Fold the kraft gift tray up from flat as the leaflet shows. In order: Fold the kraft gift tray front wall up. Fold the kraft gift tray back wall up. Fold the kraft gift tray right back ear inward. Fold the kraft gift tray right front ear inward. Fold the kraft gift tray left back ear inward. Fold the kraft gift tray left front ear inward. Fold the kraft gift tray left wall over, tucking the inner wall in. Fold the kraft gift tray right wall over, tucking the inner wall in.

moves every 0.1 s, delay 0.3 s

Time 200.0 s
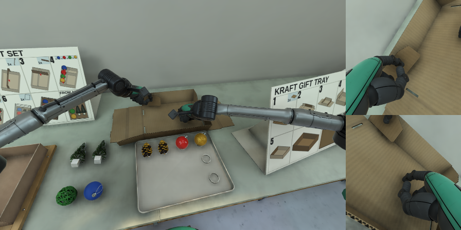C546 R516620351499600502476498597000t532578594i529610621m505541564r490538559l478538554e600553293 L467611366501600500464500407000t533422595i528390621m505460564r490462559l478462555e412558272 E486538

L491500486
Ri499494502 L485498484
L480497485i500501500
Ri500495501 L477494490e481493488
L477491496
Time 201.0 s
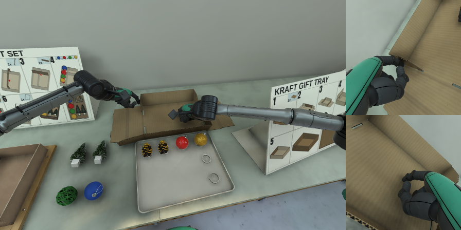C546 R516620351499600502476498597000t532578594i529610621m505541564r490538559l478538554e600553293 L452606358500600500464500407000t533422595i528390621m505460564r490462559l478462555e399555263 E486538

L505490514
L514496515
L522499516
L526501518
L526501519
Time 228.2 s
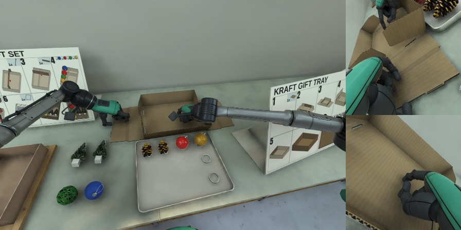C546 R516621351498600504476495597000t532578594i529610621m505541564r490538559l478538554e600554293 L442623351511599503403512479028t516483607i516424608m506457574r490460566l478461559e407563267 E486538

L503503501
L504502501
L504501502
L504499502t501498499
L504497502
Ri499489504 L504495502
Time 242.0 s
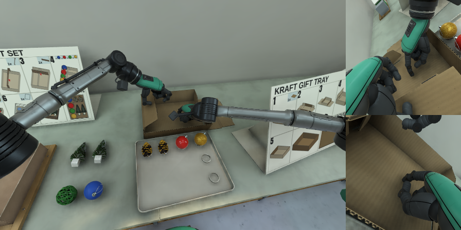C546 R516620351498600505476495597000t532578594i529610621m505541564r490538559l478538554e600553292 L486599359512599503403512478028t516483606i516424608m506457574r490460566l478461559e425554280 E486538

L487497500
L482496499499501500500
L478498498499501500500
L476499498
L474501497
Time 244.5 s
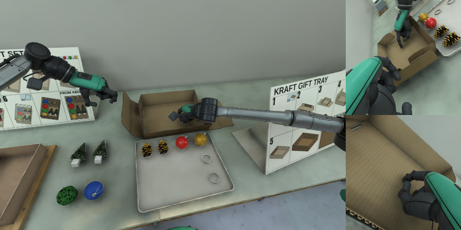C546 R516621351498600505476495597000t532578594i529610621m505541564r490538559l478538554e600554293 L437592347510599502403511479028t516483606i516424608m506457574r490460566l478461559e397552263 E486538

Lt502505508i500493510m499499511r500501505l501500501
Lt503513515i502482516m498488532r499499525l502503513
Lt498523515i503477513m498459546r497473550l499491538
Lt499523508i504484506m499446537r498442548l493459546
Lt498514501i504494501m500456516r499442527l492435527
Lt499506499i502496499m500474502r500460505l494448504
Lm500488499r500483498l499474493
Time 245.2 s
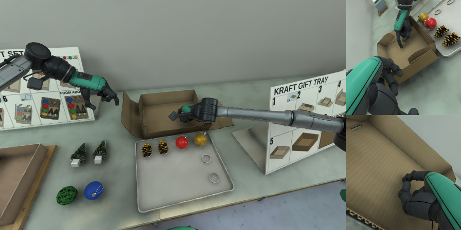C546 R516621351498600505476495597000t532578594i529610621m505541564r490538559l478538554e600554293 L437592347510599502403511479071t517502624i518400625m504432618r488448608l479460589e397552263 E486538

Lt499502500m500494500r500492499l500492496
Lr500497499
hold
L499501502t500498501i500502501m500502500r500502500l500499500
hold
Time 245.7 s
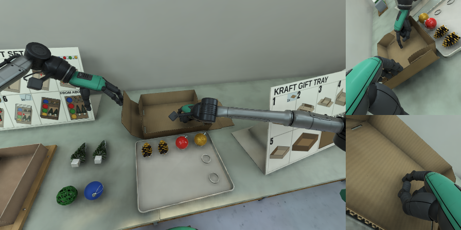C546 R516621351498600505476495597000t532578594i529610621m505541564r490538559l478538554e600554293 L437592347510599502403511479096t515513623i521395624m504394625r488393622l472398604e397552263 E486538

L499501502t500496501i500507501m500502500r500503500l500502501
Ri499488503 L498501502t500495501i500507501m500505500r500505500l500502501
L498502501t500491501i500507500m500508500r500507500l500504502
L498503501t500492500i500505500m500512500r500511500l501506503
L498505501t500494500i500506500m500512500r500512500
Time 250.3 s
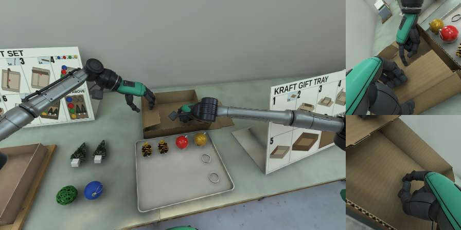C546 R516620351498600505476495597000t532578594i529610621m505541564r490538559l478538554e600553293 L472602355519598504404519480028t516469622i521427625m504426624r488423622l472421610e413558273 E486538

Ri500486504 L500511503t500503501m500500501r500502500
L500512502
L500512502t500499500
hold
R502514498 Lm499498502
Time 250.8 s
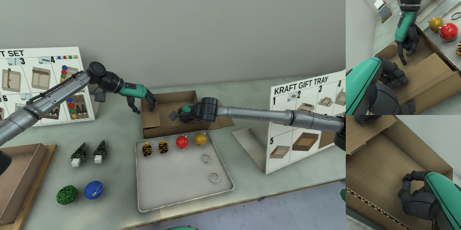C546 R516620352498600505476495597000t532578594i528610621m505541564r490538559l478538554e600554293 L472604355519598505404520480038t515481625i521429625m504428625r488426622l472424610e414559273 E486538

Lm499497502
Li500501500
Lm500496502
hold
L499506502m500496503
L499507502m499495503
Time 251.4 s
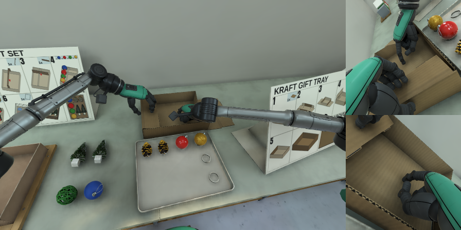C546 R516620352498600505476495597000t532578594i529610621m505541564r490538559l478538554e600553293 L472606355518598505404519479037t515480625i521427626m504428625r488426622l472424610e414560273 E486538

L498508502t500499500m499496502l500501500
R501513498 L498510502498501502500
Ri500485504 L498512502498500503500t500498500i500501500m500499501r499502500l500502500
R501514498 L498513502498500504500m500501501
L497515501497500504500t500497500i500503500r500503500l501502500
L497517501497500505500t500493499i500504500m500500501r500505500l501505500e503497502
L496519501t501482496i500510498m500503500
L495519501498500505500t503471491i500515496m500506499
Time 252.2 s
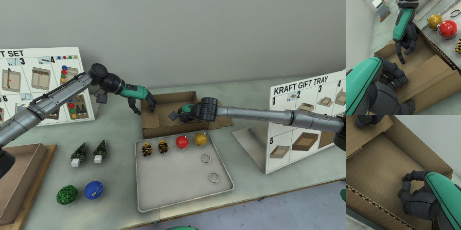C546 R516621352498600505476495597000t532578594i529610621m505541564r490538559l478538554e600554293 L472606355517598504404517480036t515479625i521427626m504427624r487428622l472426610e415559274 E486538

Lt503469490i499518496m500507499
R501514499 L496519501497500505500t503470490m500508499
Ri500484504 Lt503470489i499519495
Ri500483504 L496520501t503471490
Lt503473491i500518496
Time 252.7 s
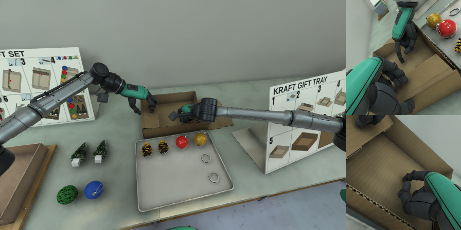C546 R516621352498600505476495597000t532578594i529611621m505541564r490538559l478538554e600554293 L472606356515599504403516480034t515475624i521426625m504426624r487432622l473431610e415558275 E486538

Lt503475491i500517496m500508499
Ri499483505 Lt502476492
Lt502478493i500515497m500507499
L496519501t502480494i500514497
L496518501t502481495m500506500
Ri500482505 L497515501498499505500t501486496i500511498m500505500r500499500l500499500
L497511501t500497499i500505500m500502501r500496500l500495500
L497507501499499503500t500504500i500501500m500500501r500494500l500493500
L498503500t500506500i500499500m500499501r500494500l500493500
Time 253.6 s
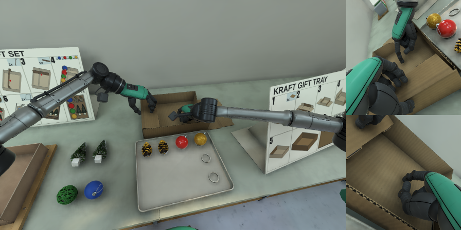C546 R516621352498600505476495597000t532578594i529611621m505541564r490538559l478538554e600554293 L472606356515599503403515480034t515475624i521426625m504426624r487432622l473431610e415558275 E486538

L498500501t500507500i500498500m500498501r500495500
L498496502t500504500i500498500m500498501l500497500
R502514497 L497494502499500500500t500502500i500498500m500497501r500498500
L495494501t500502500i500498500m500496501r500498500l500498500
L494494500
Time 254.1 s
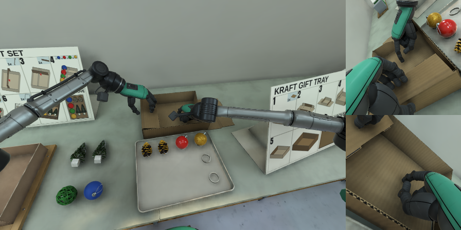C546 R516620352498600505476494597000t532578594i529609622m505541564r490538559l478538554e600554292 L472605355513599503403513479042t515482624i521425625m504425625r487424622l473423610e413557274 E486538

Ri499484504 L494493500500500500500
L494493500
Ri499485504 L495494501
L494494501
L494494501m500501500
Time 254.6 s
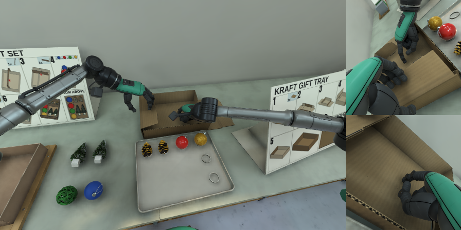C546 R516620352498600505476495597000t532578594i529609622m505541564r490538559l478538554e600553292 L469600354514599503403514479047t515484624i521423625m504422626r487422622l473420610e411556273 E486538

R502514497494500497500 L494496501i500499500
L495497501
L496498500
Ri500486504 L497499500
L498501501
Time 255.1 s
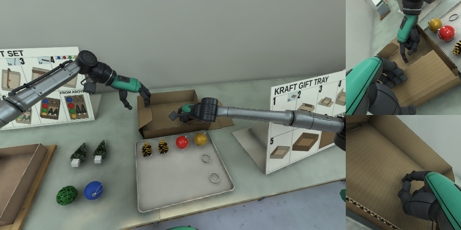C546 R516620352498600505476494597000t532578594i529609622m505541564r490538559l478538554e600554292 L466596354513599503403514479047t515484624i521423625m504422626r487422622l473420610e409554272 E486538

hold
hold
Li500499500
Ri499486503
L500502502i500498500
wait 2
Ri499485504 L501502502500500499500
L501503502
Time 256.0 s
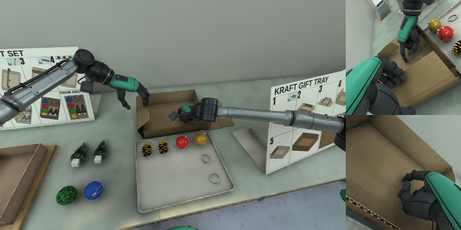C546 R516621351498600505476495597000t532578594i529610621m505541564r490538559l478538554e600554292 L465596353514599503403514479047t515484624i521422625m504422626r487422622l473420610e408554272 E486538

L502504502r500499500l500499500
L504505502500500499500
Ri499484505 L505505503500500498500t500501500i500498500m500499499l500499500
L505505503
L504505503500500499500m500499500
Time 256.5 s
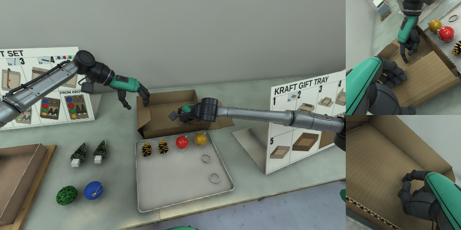C546 R516621351498600505476495597000t532578594i529610621m505541564r490538559l478538554e600554292 L466597353515599504403515479047t515484624i521422625m504422626r487422622l473420610e409555272 E486538

Ri499485504 L504506503
L504506503
L504506503
L504506503
L503506503i500500501
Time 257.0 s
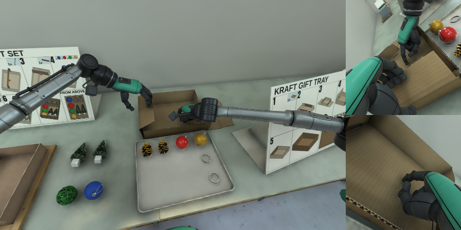C546 R516621351498600505476494597000t532578594i529609622m505541564r490538559l478538554e600554292 L468599354517598504404518479049t514485624i521420625m504421625r487421622l473419610e410556272 E486538

Ri499486504 L503506502
L504507502i500501500
L504507502
L503507502i500501500
L502508502i500501500e501499501
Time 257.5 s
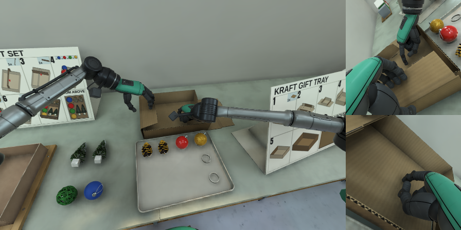C546 R516621351498600505476494597000t532578594i529609622m505541564r490538559l478538554e600554292 L470601355517598504404518479049t514485624i521420626m504421625r487421622l473419610e412558273 E486538

L501508502
L501507502i500501500
L501508502
L500508502
L499509502
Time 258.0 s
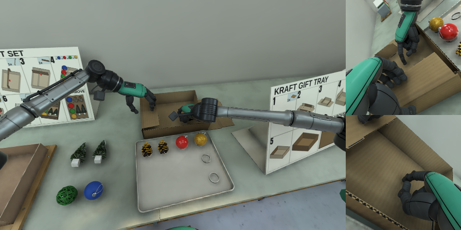C546 R516621351498600505476494597000t532578594i529610622m505541564r490538559l478538554e600554292 L472604355517598504404518479049t514485624i521421626m504421625r487421622l473419610e413558273 E486538

L499509502t501499500i500501500
L500509503m500502500
L501509503m500501500l500499500
L501508502m500501501l500500499
Ri499486504 L501507502m500501501
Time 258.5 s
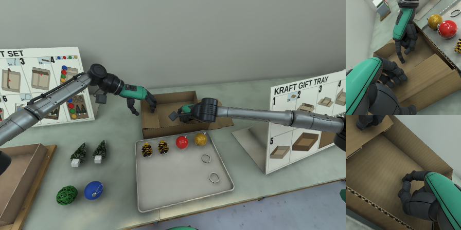C546 R516621351498600505476495597000t532578594i529610621m505541564r490538559l478538554e600554293 L472607355517598504404518479048t515485624i521422626m504421625r487421622l473419610e414559273 E486538

Ll500501500
hold
hold
Lr500501500
L499505501
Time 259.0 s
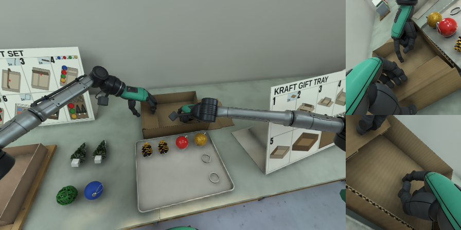C546 R516621351498600505476495597000t532578594i529610621m505541564r490538559l478538554e600554293 L472608355517598504404518479047t515484624i521423626m504423625r487421622l472420609e414560273 E486538

L499506502i500501499r500503500l500503500
Ri500486503 L499507502499500501500t500493500i500504499m500502500r500506500l500506500
L500508501499500502500
L500509501498501503500i500503500
L499511501498501504500
Ri499485504 L498512500498500504500
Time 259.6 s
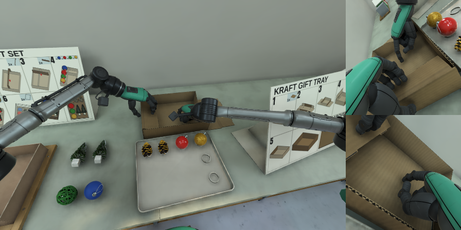C546 R516621352498600505476495597000t532578594i529610621m505541564r490538559l478538554e600554293 L473609355517598505404518479040t515480624i521425625m504423624r487427622l472425609e415560273 E486538

L497514500498500505500
Ri499484505 L496515501498500505500
L500502503500500499500r500501500
hold
hold
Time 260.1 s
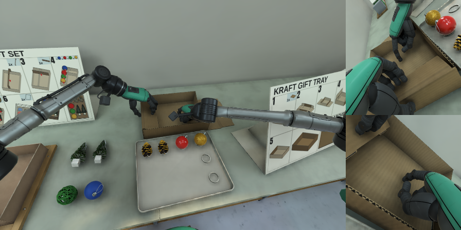C546 R516621352498600505476495597000t532578594i529611621m505541564r490538559l478538554e600554293 L472609356514599504403514480040t515479624i521425625m504423624r487428622l472426609e416559274 E486538

R502514498 Lt500494499i500504500m500503500r500501500l500503500
hold
Lr500501500
Lr500501500
L499502502t500497500i500502500m500502500
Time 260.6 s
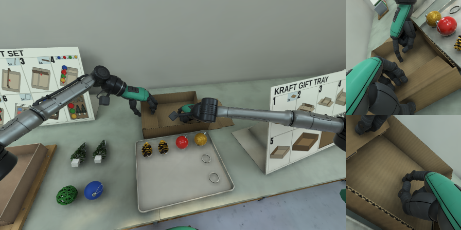C546 R516621352498600505476494597000t532578594i529610621m505541564r490538559l478538554e600554293 L473608355516599504403516480039t516479624i521427625m504424625r487429622l472428609e415560274 E486538

Ri499485504 L499501501t500499500i500501500m500501500r500499500
L499500501t500501500i500499500m500499500l500499500
L499498501500501499500r500498500
Ri499486504 L499497501r500499500
L499496501l500499500
L499495502
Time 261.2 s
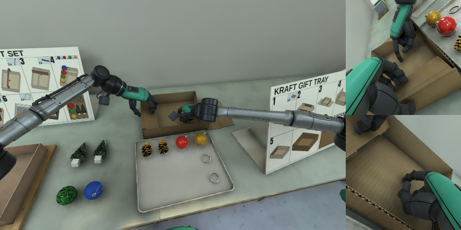C546 R516621352498600505476494597000t532578594i529609621m505541564r490538559l478538554e600554292 L473608355516599504403516480041t515480624i521425625m504423625r487429622l472428609e415559274 E486538

L499496502
L500497502
L501498502
L501499502
hold
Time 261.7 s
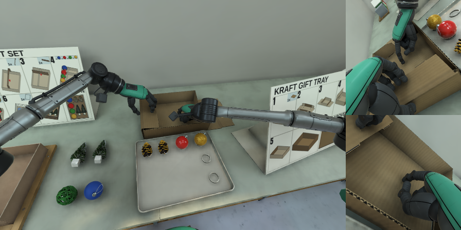C546 R516621352498600505476494597000t532578594i529609621m505541564r490538559l478538554e600554292 L472605355516599504403517480042t515482624i521425625m504423625r487428622l472427609e414559274 E486538

Lm500501500
Lm500502500
Lt500498500
hold
Ri499487504 L500503502t501497500
L500504502t501497499
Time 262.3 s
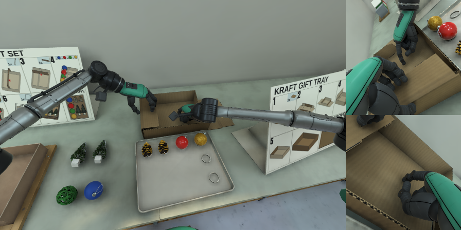C546 R516621352498600505476494597000t532578594i529609621m505541564r490538559l478538554e600554292 L472604355516599504403517480042t515482625i521425625m504424625r487428622l472427609e414558274 E486538

L500506502t501496499
L500507502i500501499m500502499
L499508502500499500500
L499509501t499499500m500501500r500497500l500496500
L499509501i500500501m500502501l500495500
L499509502t499497500m500500501r500501500l500501500
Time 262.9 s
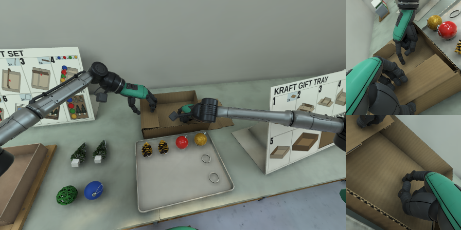C546 R516621352498600505476494597000t532578594i529610621m505541564r490538559l478538554e600554293 L473605355517599504403517480041t516481624i521426625m504424625r487428622l472427609e414559273 E486538

L499509502499500501500t500491499i500503500m500501500
L499509501499500502500t501489498i500504499m500501499
L499510501499500503500t500495499i500502499m500501500
L499510502499500503500t500497500
L499510502i500502500
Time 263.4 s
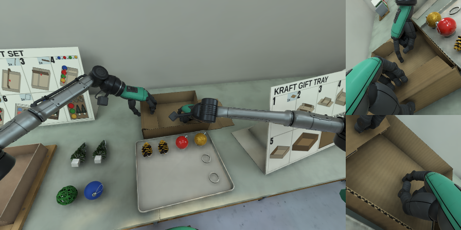C546 R516621351498600505476494597000t532578594i529610621m505541564r490538559l478538554e600554293 L472608355517599505404517480038t515478624i521426625m504425625r487428622l472426609e414560273 E486538

L499508502499500502500
L499507502i500501500
hold
Ri499486504 L499505502499500501500
hold
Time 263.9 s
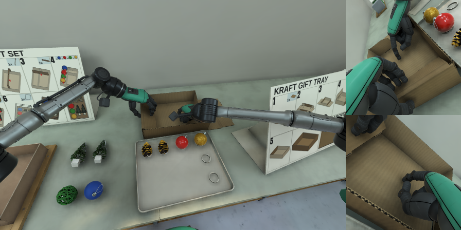C546 R516621352498600505476494597000t532578594i529610621m505541564r490538559l478538554e600554293 L472610355513599504403514480035t515476624i521427625m504425625r487428622l472427609e415560274 E486538

hold
hold
L499506501499500501500
L499507501499500502500
L499508501498500503500
L498508501498499503500
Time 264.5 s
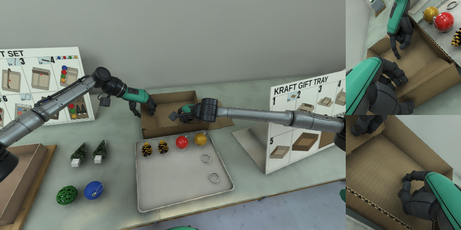C546 R516621352498600505476494597000t532578594i529610621m505541564r490538559l478538554e600554293 L472610355512599504403513480035t515476624i521427625m504425625r487428622l472427609e416560274 E486538

L498508501498499504500
L498507501498500504500r500501500
L497507501498500504500
L496506501499500504500t500496499i500503500m500502500l500501500
L497505502499500504500l500503500
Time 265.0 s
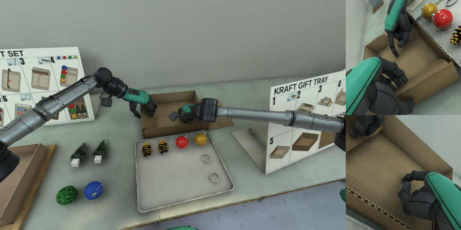C546 R516621351498600505476494597000t532578594i529610621m505541564r490538559l478538554e600554293 L471612355508600502403508479033t515475624i521427625m504425625r487428622l472427609e417559275 E486538

Li500504500m500502500
L500501502500500499500m500502500r500501500
hold
Lt500497500m500502500r500501500l501501500
hold
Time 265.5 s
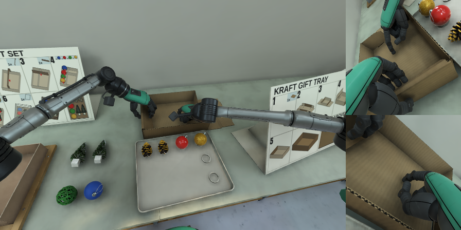C546 R516621351498600505476494597000t532578594i529610621m505541564r490538559l478538554e600554293 L471613355503600501402504479029t515472623i521428625m504427625r487429622l472430610e417559275 E486538

hold
L498503501
Lr500501500
L498503502i500504500
L497503502r501502499
hold
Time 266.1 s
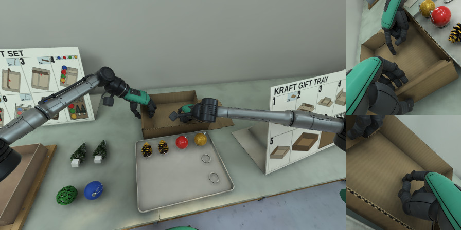C546 R516621351498600505476494597000t532578594i529610621m505541564r490538559l478538554e600554292 L471612355505600502402505479029t515472624i521428625m504427625r487429622l473431609e417559275 E486538

L497503502
Ri499486504 Lm500502499r500501500
L497503502r499500500
hold
L497503501
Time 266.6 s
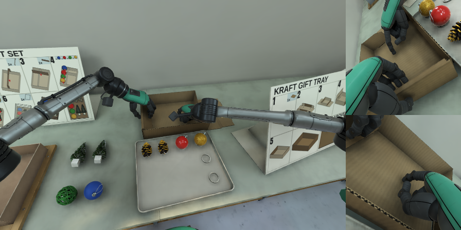C546 R516621351498600505476494597000t532578594i529610621m505541564r490538559l478538554e600554292 L470613355505600501402505479027t515471623i521429626m504427625r488430621l473431609e417559275 E486538

L497502501
L497502501m500502500r501501500
hold
L500501502
Lr500501500
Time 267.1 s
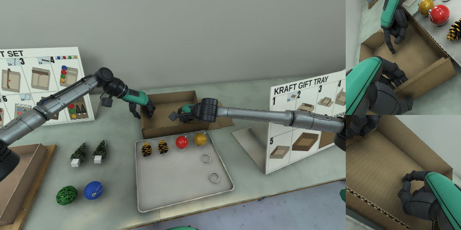C546 R516621351497600505476494597000t532578594i529610621m505541564r490538559l478538554e600554292 L470613354505600501402505479027t515470623i521428626m504428625r487429621l473431609e416559274 E486538

Lt500498500i500505499m500503500l500502500
hold
hold
hold
hold
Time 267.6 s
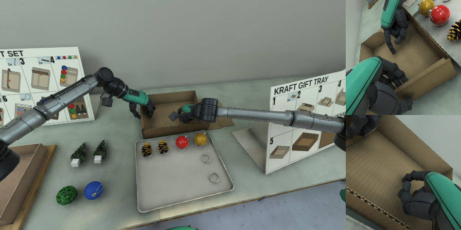C546 R516621351497600505476494597000t532578594i529610621m505541564r490538559l478538554e600554292 L470613354505600501402505479025t515469623i521429625m504429626r488430622l473433610e416559274 E486538

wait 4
L498502501
hold
hold
hold
L498502501
L497503501
L497504501
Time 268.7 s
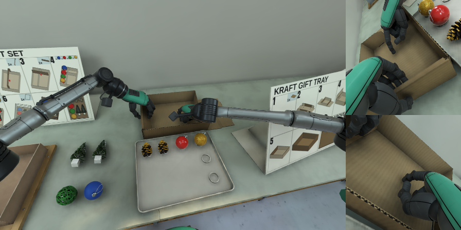C546 R516621351497600505476494597000t532578594i529610621m505541564r490538559l478538554e600554292 L470613354505600501402505479024t515469623i521429625m504429626r488430622l473433610e416559274 E486538

L497505501r500501500
L496505501t500499499i500505499
L500501502t500497499i500506499m500504499l500502500
Lt500496499r500501500
Lt500496499i499506499
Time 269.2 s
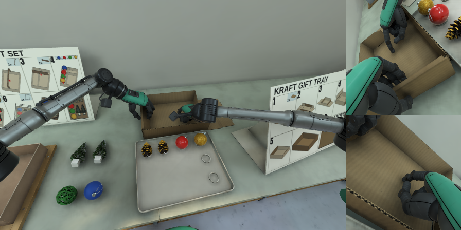C546 R516621351497600505476494597000t532578594i529610621m505541564r490538559l478538554e600554292 L469614354505600502402505479023t515468623i521430625m504430625r488430622l473433610e416560274 E486538

Lt501494499i499507499m500504499r500501500
Lt501494498r500502500
Lt501493498i500508498m500504499
Lt501491498i500509498m500505499l500501500
Lt501491497r500502499
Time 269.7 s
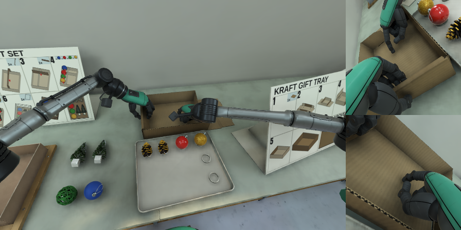C546 R516621351498600505476494597000t532578594i529610621m505541564r490538559l478538554e600554292 L469613354505600501402505479018t515465623i521432625m504432625r488431622l473435610e416559274 E486538

Ri499487503 L498502501t501489497i500510498m500505499
Lt501487496i500511497m500506498l500501500
L497502501t501486495i499512497
Ri498486504 L496503501t501485495i499513497m501507498l500501500
L496504501t501485494i499514496
Ri498485504 L496505501t502484494i500515496m501508498
R502513498 Lt502483493i500516495m500509497l500502499
hold
Ri498485505 L496505501t502481493i499517495m500510497r500503500
Ri498484505 Lt502480492
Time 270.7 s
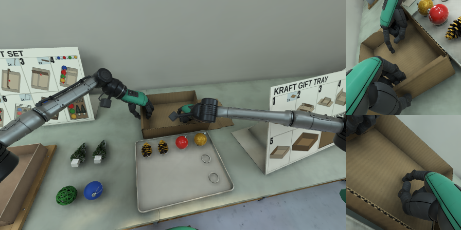C546 R516621351498600505476494597000t532578594i529610621m505541564r490538559l478538554e600554292 L469613354505600502402505479016t516463623i522433626m504432625r487433621l472437609e416560274 E486538

Ri498485505
Lt502478490i499518494r500504499
hold
Lt502477489i499520493m501511496
L495504501500499500500t503476489
L495504501500499498500t503475488i499521493m500512496r501505499
L495503501500500497500t503474488
L495501501500500496500t503473487i499522492
Ri499486504 L495501501500499496500t503472486m501513495l501502500
L494501501500499496500
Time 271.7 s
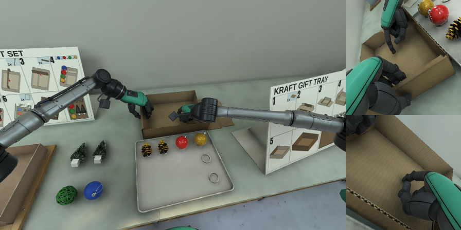C546 R516621351497600505476494597000t532578594i529610622m505541564r490538559l478538554e600554292 L469613354508600503402509480015t516463622i522433626m504432626r488433622l472436609e415561273 E486538

Ri498486503 L495501501501499496500t503471485i498523491r500506498
L495501501501499495500
R502513497 L496500501500500495500
L496500501500500496500
L496500501
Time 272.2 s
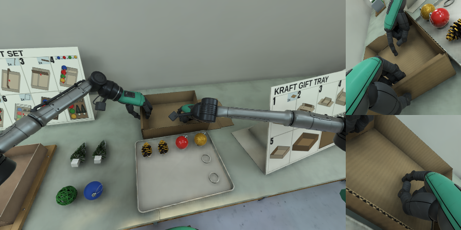C546 R516621351497600505476494597000t532578594i529610621m505541564r490538559l478538554e600554292 L468613354516599504404517480014t515462622i521433626m504432626r487433622l473435609e413563271 E486538

hold
Ri497485504 L496500501500498499500
hold
hold
Ri497485505 L498501502500499500500t502481492i500516495m500509497r500504499l500503499
